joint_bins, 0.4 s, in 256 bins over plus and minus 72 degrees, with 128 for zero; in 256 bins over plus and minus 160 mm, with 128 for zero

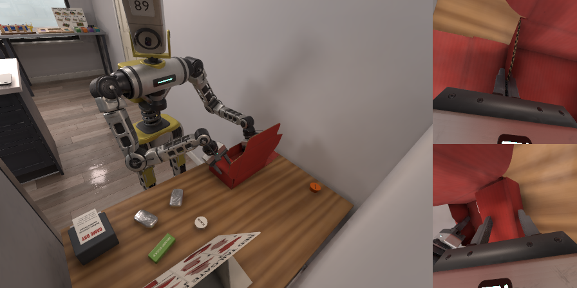R joints 24 3 -50 100 16 -81 67, 425 74 889, 39 38 -84, -13 -88 -45, 56. L joints 2 31 -5 100 30 -68 1, 465 318 823, 49 -7 -87, -15 -99 0, 3. Torso joints 484. Base. Camera 806 -519 1567, -47 63 -61, 76 65 8

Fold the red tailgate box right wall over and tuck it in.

137 117 114 110 113 115 133 115 128 128 128 128 128 128 128 0 128 128 128 128
